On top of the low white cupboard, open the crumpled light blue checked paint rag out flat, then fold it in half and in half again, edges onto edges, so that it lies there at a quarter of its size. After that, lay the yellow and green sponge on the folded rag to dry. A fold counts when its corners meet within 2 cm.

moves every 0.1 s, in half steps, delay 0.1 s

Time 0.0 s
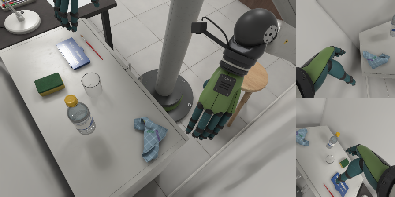C561 R456596369500600500454500411096t515488623i521606624m504606625r487607622l472604602e427586456 L536611302499600500545500589096t515512623i521394624m504394625r487393622l472396602e624597344

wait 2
Li501500500r500511501l500502501
Li502500500m501500500r500542494l502524507
Lm502500500r502563467l506554496
Lr503549448l507560468
Li501500500l505536455
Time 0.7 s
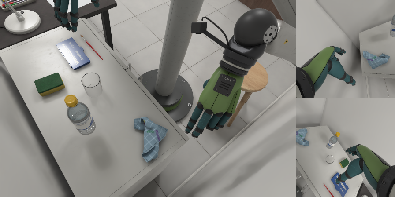C561 R456596369500600500454500411096t515488623i521606624m504606625r487607622l472604602e427586456 L536611302499600500545500589096t515512623i523395624m505394625r489452600l476440605e624597344

Ll501509466
Lr500500496l500499485
Lr500500498
Lr500499496l500499497
Ri501500500r500489501l500498501 Lr500500498
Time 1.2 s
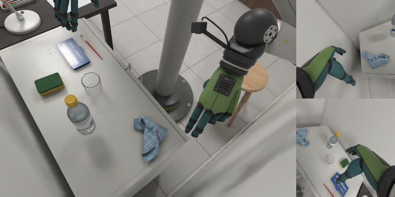C561 R456596369500600500454500411096t515488623i521606624m504606625r487607622l472604602e427586456 L536611302499600500545501589096t515512623i524395624m506394625r490461569l479461561e624597344

Ri502500500m501500500r500458494l502476507 Lr500500498
Rm502500500r502437467l506446496 Lr500500499
Rm502500500r503452448l507440467
Ri501500500l505464455
Rr501497481l501491466
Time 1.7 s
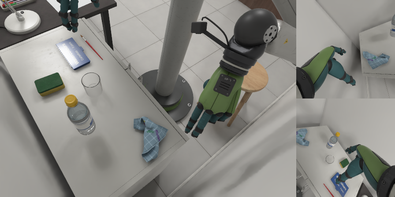C561 R456596369500600500454500411096t515488623i523606624m506606625r490540579l478540584e427586456 L536611302499600500545501589096t515512623i524395624m506394625r490460567l478460559e624597344

Rr500500496l500501485
Ri500498501r500500495 Li500502501
R506504499495508496500t500506501i500491501m500494500r500501496 L496514502500506500500t500494501i500509501m500506500
R515510497489518491500t500511501i500486501m500488500 L488536506500516500500t500489501i500514501m500512500
R522514494484524488500t500512501i500488500m500488500 L485550509500522500500t500488501i500512500m500512500
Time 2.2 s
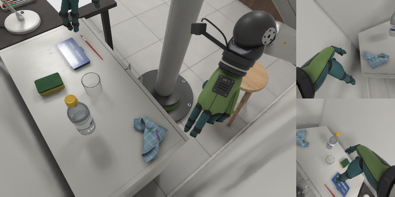C561 R457596369502600497451498413094t515492624i524598626m506602625r490540566l479538560e427587456 L535613302499600500548501588093t515508624i524402626m506398625r490460567l478460559e624597344

R523516493485526486500t500512500i500490500m500488500 L483554509499524502500t500488500i500510500m500512500
R523516493485528486500t500512500i500489500m500488500 L483554509499524502500t500488500i500511500m500512500
R525516494484528488500t500513500i500489500m500488500 L483554509499524502500t500487500i500511500m500512500
R525516494484526488500t500512500i500489500m500488500 L483552509499524502500t500488500i500511500m501512500
R525516494484526488500t500511500i500495500m500488500 L484552511499522502500t500490500i500505500m501505500
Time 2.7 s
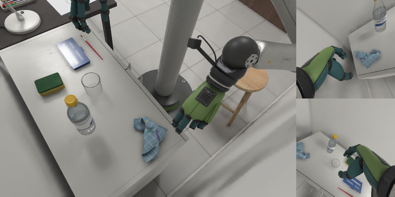C561 R464600367511598481430494429054t515512624i524579626m506582625r490540566l479538560e431595455 L530628305498600499566502575054t515488624i524421626m506418625r490460567l478460559e627601348

R523516493484528488500t500508500i500494500m500495500 L483552509499522502500t500497500i500504500m500505500
R524516496483528487500t500502500m500496500 L483554509500524500500t500498500m500503500
R525516494484526485500t500499500i500499500m500499500 L483554509500524500500t500498500i500503500r500499499
R525518494485526486500t500503499i500497499m500496499r500500499l500501499 L484552508499524502500t500492499i500504499m500504499r500500498l501500498
R525518494484528488500t500502500i500499500m500499500r499500500e517518491 L484552508499524502500t500499500i500500499m500501500r500499500l501500500
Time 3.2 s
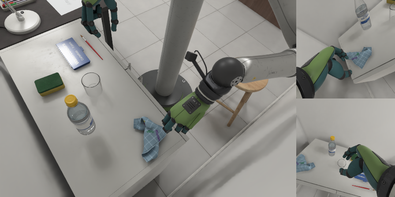C561 R470604364516591463414495449038t515519624i524573626m506573625r490540566l479539560e437604453 L526642307498600499581502559040t515481624i524427626m507425625r490460566l478460559e626606351

R525518494484528488500t500504500i500497500m500498500r500500499e509506492 L484554511499524502500i500498500r500500501
R524516496484526488500t500508499i500496499m500496499r500500498l501500498e507500491 L483552509499522502500r500500501
R526516495485526486500t500499500i500501500m500501500r500500501l501500500e508500486 L483554509500522500500
R519512495487520490500t500497500r500500501e506498489 L488538506500518500500
L495516504
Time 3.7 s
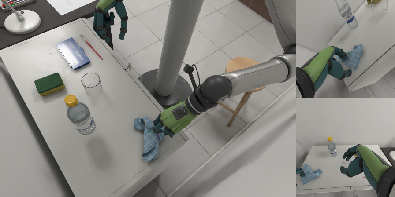C561 R477609362515583446404499473031t515524624i524570625m506570625r490540565l479539559e441607450 L521656310497600499592503540039t515480624i524426625m506426625r490460566l479460559e623610352

Rl500500501
L500500500
hold
L500508500500502500500
L500522503500506500500
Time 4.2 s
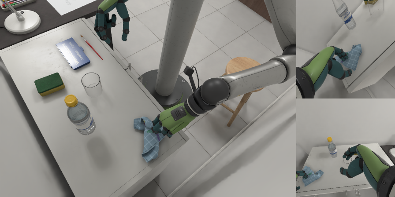C561 R478609362514582444403500475035t515522624i524572625m506572625r490540566l479539560e441607449 L521657310497600499593503538039t515480624i524426625m506426625r490460566l479460559e623611352

L502534504500508500500
L502538504500510500500
L501536506500510500500
L502534504500508500500
L502524504500506500500
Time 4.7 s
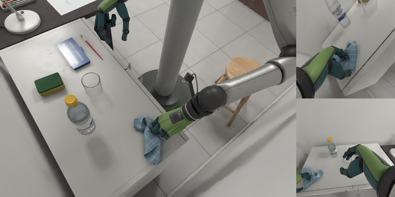C561 R477609362514582444403500475035t515522624i524572625m506572625r490540566l479539560e441607449 L521666311497600499595503530039t515480624i524426625m506426625r490460566l479460559e622613353

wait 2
L502506501t500499500i500501500
Lt500496500i500502500m500501500
L502508501t501491498i500504499m500503499r500500498l500500499
Lt501486497i499507499m500506499r500500497l500500497
Lr500500497
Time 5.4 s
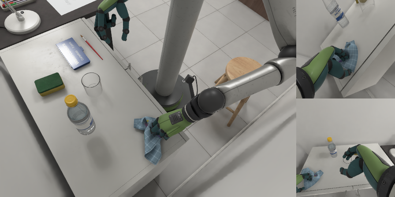C561 R477609362514582444403500475035t515522624i524572625m506572625r490540566l479539560e441607449 L521668311496600499596504528034t515476624i524427625m506427624r490460566l479460559e622614354

Lt500493499i500505500m500504500r500500497l501500498
Lt500495499i500504499m500504500r500500497l501500498
Li500505499m500504500r500500497l500500498
L502508501t500496499i500504499m500504500r500500497l500500498
Lt500497500i500504500r500500497l500500498
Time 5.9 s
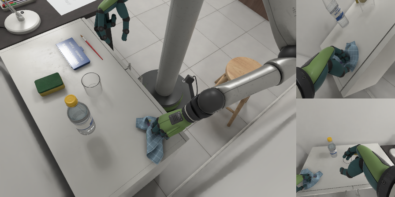C561 R477609362514582444403500475035t515522624i524572625m506572625r490540566l479539560e441607449 L521668311496600499596504528013t516463621i523435624m506435623r490460561l479460555e622614354

Lt500497500m500502500l500499498
Lt500497500i500503500m500502500r500499498l500499498
Lt500497499i500503500m500502500
Lt500497499i500503500m500502500l500499499
L503508502t500497500m500502501r499499499
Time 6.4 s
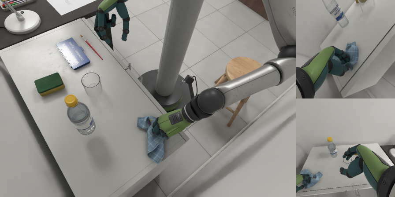C561 R477609362514582444403500475035t515522624i524572625m506572625r490540566l479539560e441607449 L521668311496600499596504528004t516459621i523440624m506440622r491459557l479459552e622614354

Li499502500
Lt500498500i500502500m500502500r499499499
L502504501t500497499i500503500m500503500r500498499
L502488501
L502468501t500496499i499503499
L501454498500500500500m500502500
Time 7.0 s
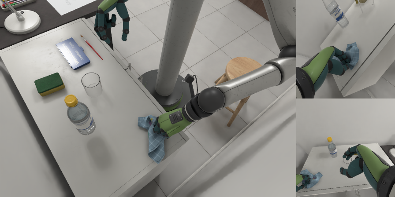C561 R477609362514582444403500475035t515522624i524572625m506572625r490540566l479539560e441607449 L521666311497600499596503528000t516456621i523443624m506444623r490457556l478458551e622613354

L501458498t500496499i500503499
L500474500i500504499m500502499
Lm500503499
Lt501495498
hold
L498498499i499504499
R506510495497498498500 L497472498500492503500
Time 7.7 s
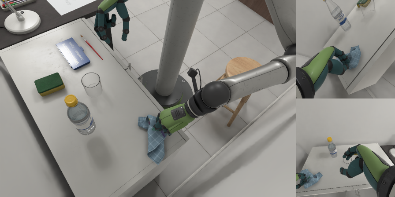C561 R477609362514582444403500475035t515522624i524572625m506572625r490540566l479539560e441607449 L522659311497600499596503528000t516456621i523444624m506444623r490457556l478458551e624610352

R513520487491496495500 L494442498499482507500
R518526483488494496500 L494424498501476508500
R518526483488494496500 L494420498501474508500
R518528483486494495500 L494416495500474510500
R516526482486494495500 L491414495499474512500
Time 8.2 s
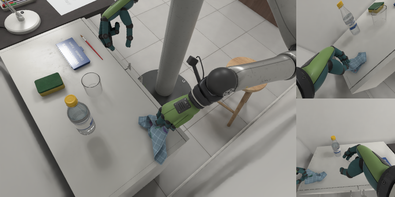C561 R481614358519577439404501471035t515522624i524572625m506572625r490540566l479539560e442611452 L520645311491600499590508543000t516456621i523444624m506445624r490457556l478458551e625607351

R518526483488492496500 L488412493497474513500
R518526483488492496500 L488410493496472515500
R518526483486494495500e506516515 L488408493495472516500
R516526482486494495500 L486410492495472516500t501494498
R516526482486494495500 L486410492496472515500
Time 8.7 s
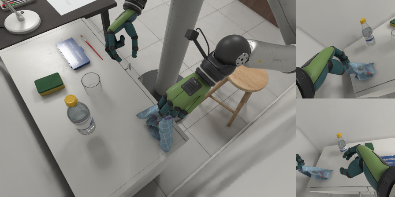C561 R486620353526568432406501465035t515522624i524572625m506572625r490540566l479539560e445616456 L517620309479598492574521564000t516456621i523444624m506444624r490457556l478458551e624605349

R518526483486494495500 L488408493495472514500
R518526483488492496500 L488408493493472515500m500503499
R518526483488492496500 L486412492495472516500
R511518489491496495500 L491440495497480510500
L496476499
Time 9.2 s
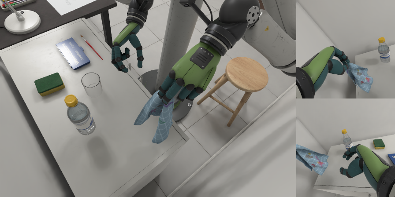C561 R491627348533559426409500459035t515522624i524572625m506572625r490540566l479539560e448622459 L513595306469593481551533579000t516456622i523445624m507444624r490457556l478458551e613606343

hold
hold
hold
hold
hold
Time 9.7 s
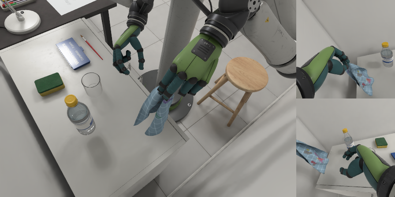C561 R491628348534557425409501459035t515522624i524572625m506572625r490540566l479539560e448623460 L512592306468593480548534581000t516456622i523445624m507444624r490457556l478458551e610605342

hold
hold
hold
hold
hold
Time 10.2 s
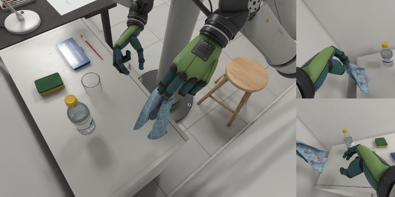C561 R491628348534557426409501459035t515522624i524572625m506572625r490540566l479539560e448623460 L513592306468593480548534581000t516456622i523445624m507444624r490457556l478458551e610605342

hold
hold
hold
hold
hold
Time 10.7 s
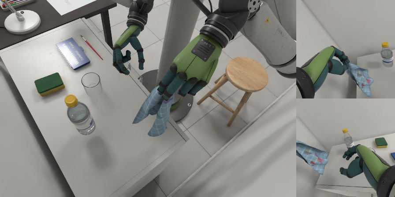C561 R491628348534557426409501459035t515522624i524572625m506572625r490540566l479539560e448623460 L513592306468593480548534581000t516456622i523445624m507444624r490457556l478458551e610605342

hold
hold
hold
hold
hold
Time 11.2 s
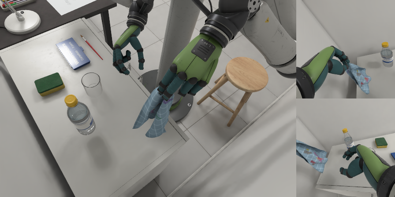C561 R491628348534557426409501459035t515522624i524572625m506572625r490540566l479539560e448623460 L513592306468593480548534581000t516456622i523445624m507444624r490457556l478458551e610605342

hold
hold
hold
hold
hold
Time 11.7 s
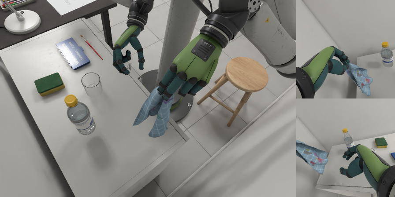C561 R491628348534557426409501459035t515522624i524572625m506572625r490540566l479539560e448623460 L513592306468593480548534581000t516456622i523445624m507444624r490457556l478458551e610605342

hold
hold
hold
hold
hold
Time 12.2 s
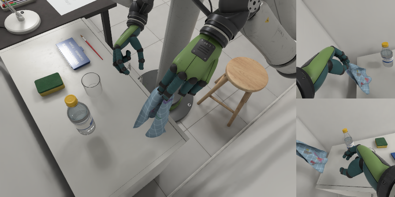C561 R491628348534557426409501459035t515522624i524572625m506572625r490540566l479539560e448623460 L513592306468593480548534581000t516456622i523445624m507444624r490457556l478458551e610605342

R501502493500498500500 L500502497500516500500
R501502486500494500500e495490491 L499502494500530500500
R503500482500494500500e493486489 L501500493502534501500
R501500483499494502500 L499500494502536501500
R502500484500494500500 L501500496500536500500
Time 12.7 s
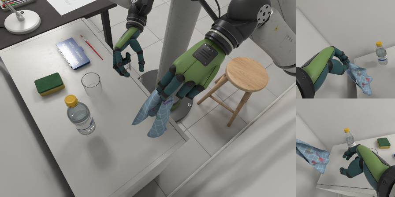C561 R492628345536557427410501456035t515522624i524572625m506572625r490540566l479539560e447621458 L512593306465593486561534571000t516456622i523445624m507444624r490457556l478458551e615604342

R502502484500492500500 L499500494500536500500e509494502
R501500483500492500500 L499500494500536500500
R499502484500494500500 L498500496502536501500
R502500484500494500500 L499500494502536501500m499504498
R502502484500494500500 L498500493500536500500
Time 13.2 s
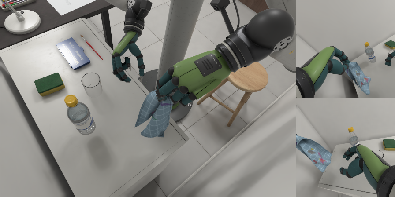C561 R492628341541557429413500450035t515522624i524572625m506572625r490540566l479539560e447619456 L512593305463593498581534547000t516455621i523446624m507444624r490457556l478458551e617601342

R502502484500494500500 L498500493500536500500
R502500484500494500500 L498498496500536500500
R501500483500494500500 L498500496500536500500i500503499m500503499
R501500483500494500500 L496502495500534500500
R501502483500492500500 L498500493500536500500
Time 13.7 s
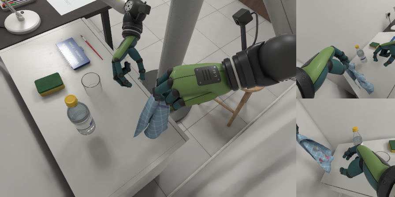C561 R493629336545557431416500445035t515522624i524572625m506572625r490540566l479539560e447617454 L511593304464593511592534517000t516455621i523446624m506445624r490457556l478458551e611601339

R502500484500492500500 L498500493502536501500
R501502486500494500500 L496500495501536498500
R502500484500494500500 L498500496501536498500
R501502483500494500500 L498500496500536500500
R502500484500494500500e496486489 L496500495500532500500
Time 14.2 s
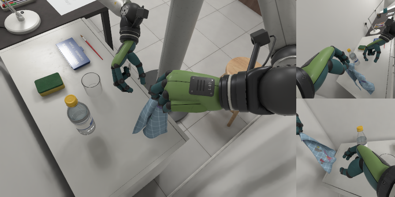C561 R494629332549557435420500440035t515522624i524572625m506572625r490540566l479539560e447615451 L511593303470593522593534486000t516455621i523446624m506445624r490457556l478458551e600599335

L498498496500520500500
hold
R500500500
hold
hold
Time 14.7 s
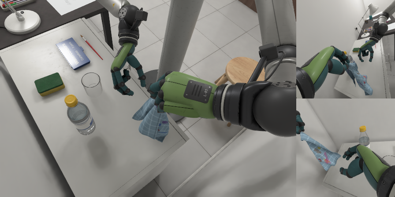C561 R494629330551557436422500438035t515522624i524572625m506572625r490540566l479539560e446613449 L511592302473592527590534472000t516455621i523446624m506445624r490457556l478458551e594597333

hold
hold
hold
hold
hold
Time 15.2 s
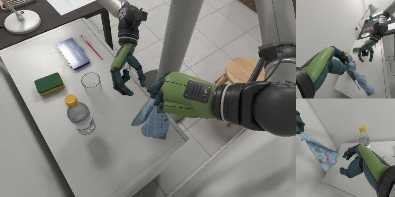C561 R494629330551557436422500438035t515522624i524572625m506572625r490540566l479539560e446613449 L511593302473593527590534472000t516455621i523446624m506445624r490457556l478458551e594597333

hold
hold
hold
hold
hold
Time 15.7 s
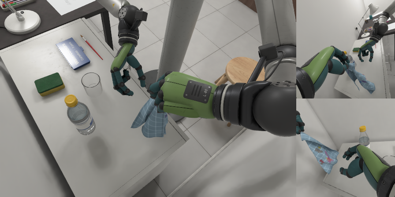C561 R494629330551557436422500438035t515522624i524572625m506572625r490540566l479539560e446613449 L511593302473593527590534472000t516455621i523446624m506445624r490457556l478458551e594597333

hold
hold
hold
hold
hold
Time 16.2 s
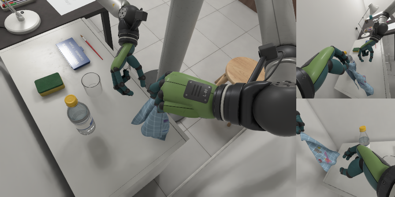C561 R494629330551557436422500438035t515522624i524572625m506572625r490540566l479539560e446613449 L511593302473593527590534472000t516455621i523446624m506445624r490457556l478458551e594597333

hold
hold
hold
hold
hold
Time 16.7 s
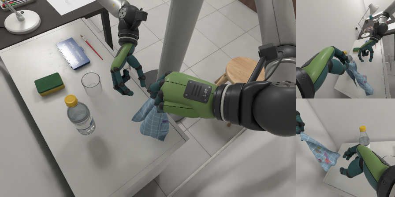C561 R494629330551557436422500438035t515522624i524572625m506572625r490540566l479539560e446613449 L511593302473593527590534472000t516455621i523446624m506445624r490457556l478458551e594597333

hold
hold
hold
hold
hold
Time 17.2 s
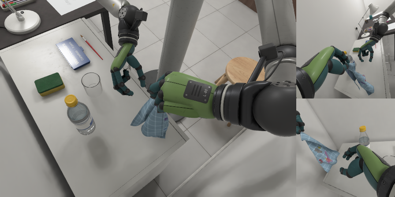C561 R494629330551557436422500438035t515522624i524572625m506572625r490540566l479539560e446613449 L511593302473593527590534472000t516455621i523446624m506445624r490457556l478458551e594597333

hold
hold
hold
hold
hold
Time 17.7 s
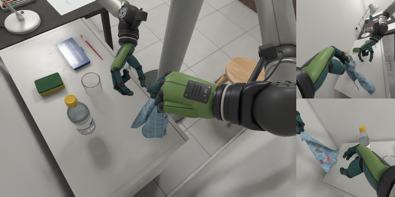C561 R494629330551557436422500438035t515522624i524572625m506572625r490540566l479539560e446613449 L511593302473593527590534472000t516455621i523446624m506445624r490457556l478458551e594597333

hold
hold
hold
hold
hold
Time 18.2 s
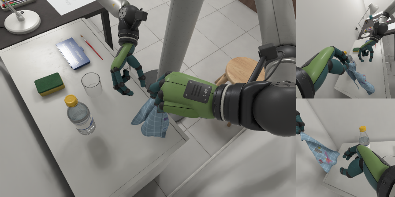C561 R494629330551557436422500438035t515522624i524572625m506572625r490540566l479539560e446613449 L511593302473593527590534472000t516455621i523446624m506445624r490457556l478458551e594597333

hold
hold
hold
hold
hold
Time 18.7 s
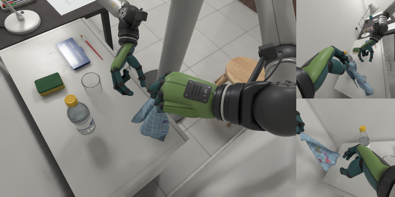C561 R494629330551557436422500438035t515522624i524572625m506572625r490540566l479539560e446613449 L511593302473593527590534472000t516455621i523446624m506445624r490457556l478458551e594597333

R494502485492486507500
R486502472486474512500
R483504467485470513500
R486504466485470513500
R486504466483468515500
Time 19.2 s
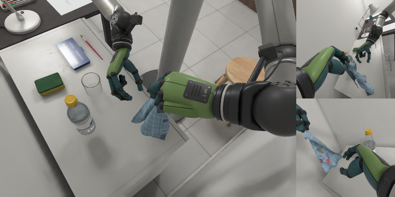C561 R492629325556556440432490427035t515522624i524572625m506572625r490540566l479539560e444610449 L511593302473593527590534472000t516455621i523446624m506445624r490457556l478458551e594597333

R486502466485468513500
R484502465485468513500
R484502465483470515500
R485502468483470515500
R490504467485472513500
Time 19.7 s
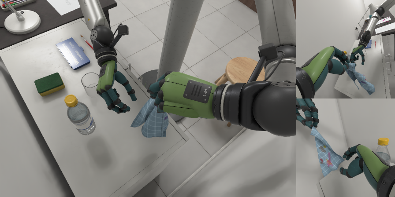C561 R489630316565556449458471414035t515522624i524572625m506572625r490540566l479539560e441596440 L511593302473593527590534472000t516455621i523446624m506445624r490457556l478458551e594597333

R505510471491482508500
R521520476
R528526476
R532528479500500500500
R520516488
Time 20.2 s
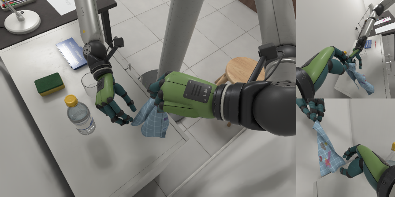C561 R491634309568557455473462411035t515522624i524572625m506572625r490540566l479539560e449590430 L511592302473593527590534472000t516455621i523446624m506445624r490457556l478458551e594597333

hold
R500500500
Rt500502500i500497500m500498500
Rt500504500i500495500m500495500
Ri500495500
